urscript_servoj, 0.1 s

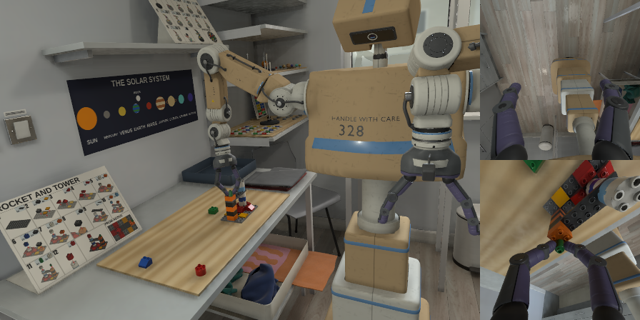R joints -4 127 -98 126 17 11 -50, 30 -530 136, 12 15 -98, -72 69 2, 10, tips 0 -14 146, 0 13 146. L joints 115 10 -101 91 -83 24 -100, 391 121 280, 0 0 -100, 0 -100 0, 126, tips 0 75 146, 0 -74 147. Torso joints 545. Base. Camera 1032 101 591, -84 -48 -27, -47 88 -10
servoj([-0.0647, 2.2172, -1.7090, 2.1941, 0.3017, 0.1936, -0.8713]) # right
rq_move(235) # right
set_thumb([0.000, -0.014, 0.146]) # right
set_index([0.000, 0.013, 0.146]) # right
servoj([2.0025, 0.1770, -1.7659, 1.5878, -1.4469, 0.4105, -1.7459]) # left
rq_move(0) # left
set_thumb([0.000, 0.075, 0.146]) # left
set_index([0.000, -0.074, 0.147]) # left
set_torso([0.545])
set_base([0.000, 0.000, 0.0000])

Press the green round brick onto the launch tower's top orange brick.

servoj([-0.0649, 2.2249, -1.7123, 2.1982, 0.3023, 0.1968, -0.8730]) # right
rq_move(255) # right
set_thumb([0.000, -0.005, 0.142]) # right
set_index([0.000, -0.001, 0.141]) # right
